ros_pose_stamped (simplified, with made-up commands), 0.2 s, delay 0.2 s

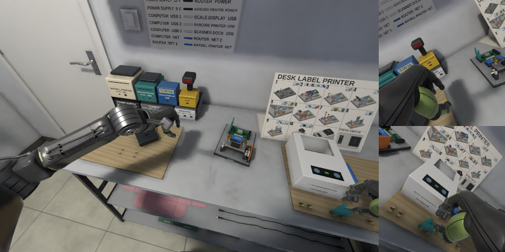R 272 -478 914, 8 -2 -100, 96 -28 8, 17, tips 15 31 124, 24 63 125, 7 63 125, -10 40 66, -22 39 60. L 517 51 973, 16 -31 -94, -91 32 -26, 17, tips 15 -24 124, 15 -69 126, 6 -44 74, -10 -41 66, -21 -39 60. Base. Head 0 43. Camera 103 -1 1384, 73 0 -69, 0 -100 0
right_pose: {position: {x: 0.2722, y: -0.4782, z: 0.9139}, orientation: {x: 0.799, y: 0.600, z: 0.024, w: 0.033}}
right_gripper: {position: 0.0167}
right_thumb: {thumb_x: 0.0151, thumb_y: 0.0311, thumb_z: 0.1242}
right_index: {index_x: 0.0240, index_y: 0.0629, index_z: 0.1253}
right_middle: {middle_x: 0.0065, middle_y: 0.0627, middle_z: 0.1251}
right_ring: {ring_x: -0.0100, ring_y: 0.0399, ring_z: 0.0658}
right_little: {little_x: -0.0215, little_y: 0.0391, little_z: 0.0596}
left_pose: {position: {x: 0.5173, y: 0.0511, z: 0.9730}, orientation: {x: 0.559, y: -0.811, z: 0.174, w: 0.024}}
left_gripper: {position: 0.0168}
left_thumb: {thumb_x: 0.0149, thumb_y: -0.0245, thumb_z: 0.1242}
left_index: {index_x: 0.0153, index_y: -0.0686, index_z: 0.1256}
left_middle: {middle_x: 0.0063, middle_y: -0.0440, middle_z: 0.0742}
left_ring: {ring_x: -0.0097, ring_y: -0.0405, ring_z: 0.0659}
left_little: {little_x: -0.0215, little_y: -0.0387, little_z: 0.0598}
base: {forward: 0.0000, left: 0.0000, turn_left: 0.000}
head: {pan: 0.000, tilt: 0.758}

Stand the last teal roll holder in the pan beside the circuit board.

right_pose: {position: {x: 0.2718, y: -0.4783, z: 0.8769}, orientation: {x: 0.801, y: 0.597, z: 0.022, w: 0.035}}
right_gripper: {position: 0.0162}
right_thumb: {thumb_x: 0.0152, thumb_y: 0.0311, thumb_z: 0.1242}
right_index: {index_x: 0.0240, index_y: 0.0630, index_z: 0.1252}
right_ring: {ring_x: -0.0100, ring_y: 0.0398, ring_z: 0.0658}
right_little: {little_x: -0.0212, little_y: 0.0391, little_z: 0.0588}
left_pose: {position: {x: 0.5174, y: 0.0512, z: 0.9730}, orientation: {x: 0.559, y: -0.811, z: 0.174, w: 0.024}}
left_thumb: {thumb_x: 0.0148, thumb_y: -0.0246, thumb_z: 0.1242}
left_index: {index_x: 0.0151, index_y: -0.0689, index_z: 0.1256}
left_middle: {middle_x: 0.0062, middle_y: -0.0432, middle_z: 0.0737}
left_little: {little_x: -0.0213, little_y: -0.0386, little_z: 0.0598}
base: {forward: -0.0003, left: 0.0000, turn_left: 0.000}
